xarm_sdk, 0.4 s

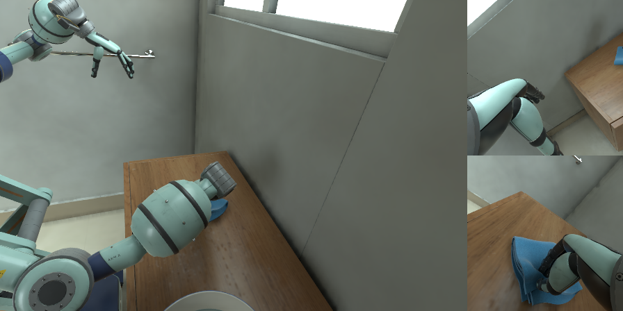R 621 -144 29, 0 0 -100, 8 100 0, 9, tips 15 32 125, 21 56 126, 4 55 126, -12 59 121. L 420 326 291, 0 0 -100, -100 0 0, 96, tips 15 12 123, 21 -106 124, 4 -106 125, -13 -107 122. Camera 473 -627 548, 37 76 -53, 92 -37 11
right.set_servo_cartesian([621.1, -144.5, 28.9, -179.9, -0.2, 175.4])
right.set_gripper_position(81)
right.move_thumb(14.9, 31.7, 124.7)
right.move_index(21.2, 56.3, 125.6)
right.move_middle(3.7, 55.4, 125.7)
right.move_ring(-12.2, 59.3, 121.1)
left.set_servo_cartesian([419.6, 325.8, 291.4, 179.8, 0.1, -89.9])
left.set_gripper_position(850)
left.move_thumb(15.0, 12.0, 123.1)
left.move_index(21.1, -105.6, 124.2)
left.move_middle(4.0, -106.2, 125.3)
left.move_ring(-12.6, -106.9, 121.5)

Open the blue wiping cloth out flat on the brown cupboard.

right.set_servo_cartesian([621.6, -144.6, 31.7, -179.9, -0.2, 175.4])
right.set_gripper_position(0)
right.move_thumb(15.0, 39.1, 124.6)
right.move_index(21.3, 47.8, 124.7)
right.move_middle(3.6, 46.5, 124.9)
right.move_ring(-12.2, 52.7, 121.1)
left.set_servo_cartesian([420.0, 325.6, 291.3, 179.9, 0.1, -89.9])
